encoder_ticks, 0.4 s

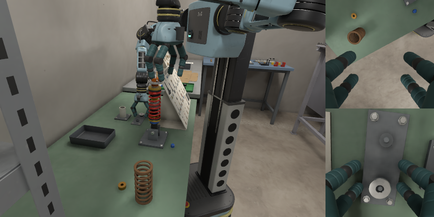R joints 69 43 -126 101 -127 35 -78, 355 -164 26, 8 19 -98, 92 -38 0, 49, tips 19 -33 131, 19 32 131, -19 32 131, -19 -33 131. L joints 99 84 -88 123 -83 99 -111, 378 338 394, 0 0 -100, -87 -50 0, 63, tips 18 39 131, 19 -40 131, -19 -40 131, -19 40 131. Torso joints 807. Base. Camera 550 828 511, -29 -87 -40, -95 31 3
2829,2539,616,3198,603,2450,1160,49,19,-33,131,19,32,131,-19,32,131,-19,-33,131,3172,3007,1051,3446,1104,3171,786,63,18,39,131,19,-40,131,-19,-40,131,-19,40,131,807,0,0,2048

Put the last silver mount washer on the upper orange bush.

2828,2539,616,3199,603,2450,1160,18,19,-16,129,19,13,128,-19,12,128,-19,-13,128,3172,3007,1051,3446,1104,3171,786,63,18,40,131,19,-41,131,-19,-40,131,-19,40,131,807,0,0,2048
